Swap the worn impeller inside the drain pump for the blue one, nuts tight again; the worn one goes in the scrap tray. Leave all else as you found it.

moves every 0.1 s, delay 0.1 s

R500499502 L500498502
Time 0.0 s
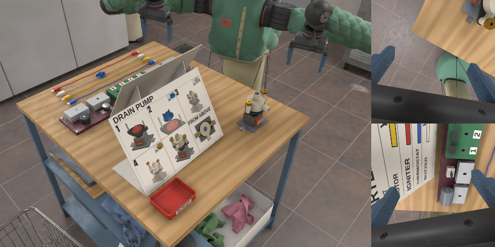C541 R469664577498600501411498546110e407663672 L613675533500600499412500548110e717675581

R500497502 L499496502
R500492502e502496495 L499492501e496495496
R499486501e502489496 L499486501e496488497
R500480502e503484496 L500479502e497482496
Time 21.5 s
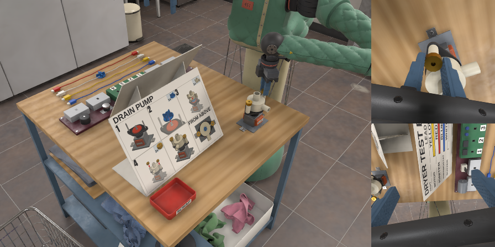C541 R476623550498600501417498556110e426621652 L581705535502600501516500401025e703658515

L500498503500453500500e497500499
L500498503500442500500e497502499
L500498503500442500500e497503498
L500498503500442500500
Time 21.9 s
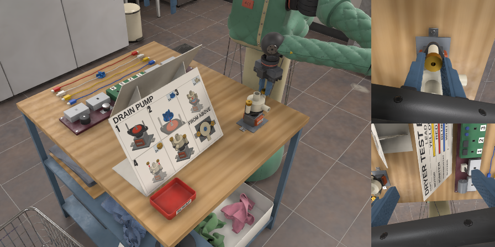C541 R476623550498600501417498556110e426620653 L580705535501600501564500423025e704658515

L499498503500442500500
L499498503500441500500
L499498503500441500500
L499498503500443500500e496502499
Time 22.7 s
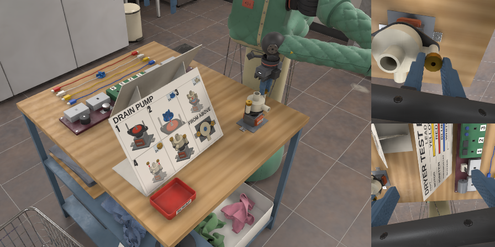C541 R476623550498600501417498556110e426621653 L579705535499600500562500579025e704659515

L499498503500442501500e497503499
L499498502500442501500e497504499
L499498502500442501500e496503499
L499498502500442500500e496505499
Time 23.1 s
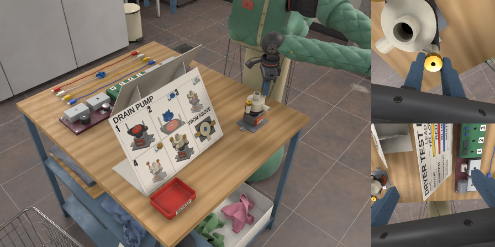C541 R476623550498600501417498556110e426621652 L579705534499600499484501599025e704659515

L499498502500441500500e496505499
L499498502500441500500e496502498
L499498501500442500500
L499498501499443500500
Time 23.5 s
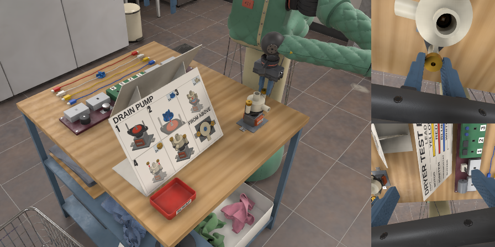C541 R476623550498600501417498556110e426621653 L579705533500600499421501562025e703660515

L499498501499443500500
L499498501499444500500e496502498
L499498501500443500500e496501499
L500498502500443500500e497503499
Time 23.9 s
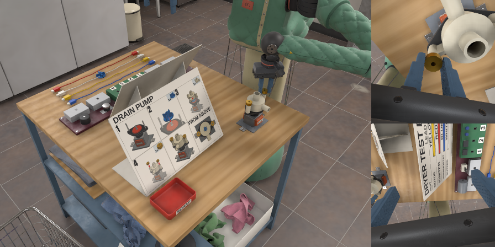C541 R476623550498600501417498556110e426621652 L580705533501600499401501483025e703661515

L500498502499446500515e496503499
L500498502500464500509
L500498502500490500500
L500498502500520500500
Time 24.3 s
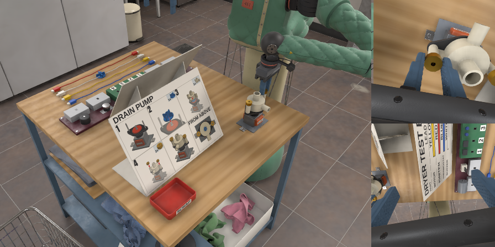C541 R476623550498600501417498556110e426620652 L581705534501600500437501422034e704661515

L500497501499544500500
L500498501500556500500
L500498501500557500500e496499498
L499499502500557500500e496499498
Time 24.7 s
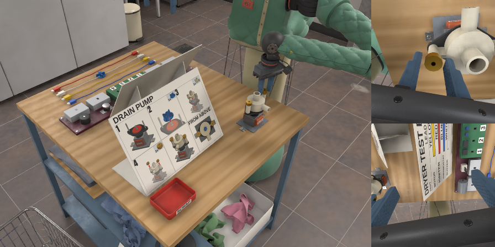C541 R476623550498600501417498556110e426621652 L580705533501600499404500474034e704661515

L499498502499557500500e496499498
L500499502500558500500e496499498
L500499501500558500500
L500498501500557500500
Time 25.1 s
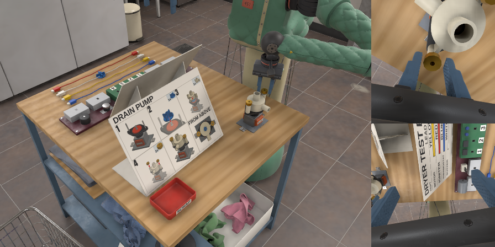C541 R476623550498600501417498556110e426621652 L579705533500600499411500545034e704660515

L499497501500557500500
L499499502500558500500e496499498
L499499501499557500500
L500498501499557500500
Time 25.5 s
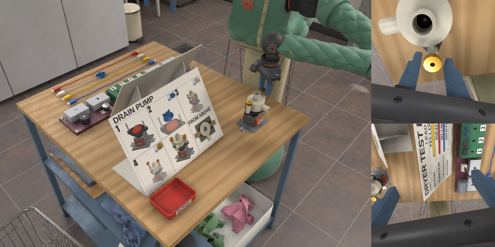C541 R476623550498600501417498556110e426621652 L578705534498600500483500599034e704659515

L500498502500558500500
L500498502500557500500e496499499
L500498501500558500500e496497498
L500498502500557500500
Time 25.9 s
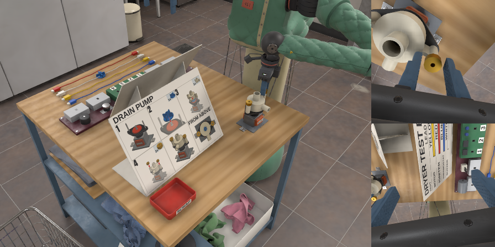C541 R476623550498600501417498556110e426620652 L578705535498600501554500584034e704659515

L500499502500557500500
L499498501499557500500
L500499501499557500500e497501499
L500499502500557500500e497500499
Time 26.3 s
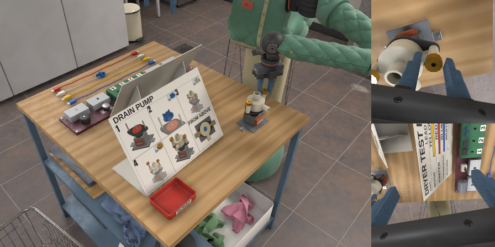C541 R476623550498600501417498556110e426621652 L579705535499600502598500517034e704659515

L500498502500557500500e497498498
L500499502500558500500e497500498
L500498501500557500500e497500498
L500498501500557500500
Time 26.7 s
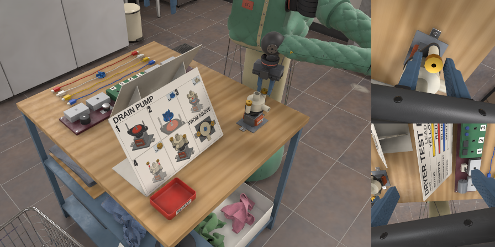C541 R476623550498600501417498556110e426621652 L580705536501600502579500438034e704658515

L500499502500553500485
L499498502500534500500
L499498502500514500500
hold
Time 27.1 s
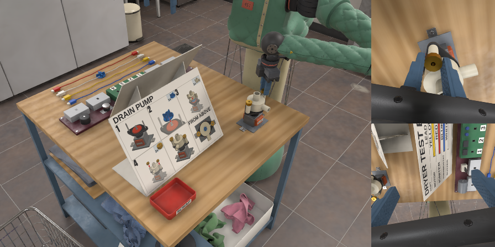C541 R476623550498600501417498556110e426621652 L581705535502600501520501402025e704658515

hold
L499498502500499500492
hold
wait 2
L500498502500476500500
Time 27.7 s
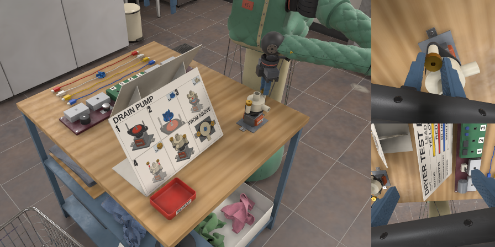C541 R476623550498600501417498556110e426621652 L581705535502600501517501401025e703658515

L500498502500453500500
L500498502500443500500e497501499
L499498503500442500500e497501499
L499499503500442500500e496503499
